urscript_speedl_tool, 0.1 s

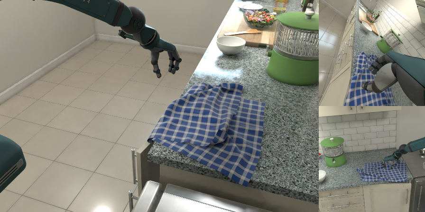R 24 452 906, 8 100 0, 80 -7 60, 37, tips 15 21 124, 21 73 125, 4 73 125. Camera 1523, 0 55 84, 100 -1 0

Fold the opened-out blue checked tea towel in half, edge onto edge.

speedl(in_tool([0.015, -0.173, -0.007, -0.01, 0.11, 0.14]), a=5)
rq_move(157)
set_thumb([0.000, 0.000, 0.000])
set_index([0.000, 0.000, 0.000])
set_middle([0.000, 0.000, 0.000])
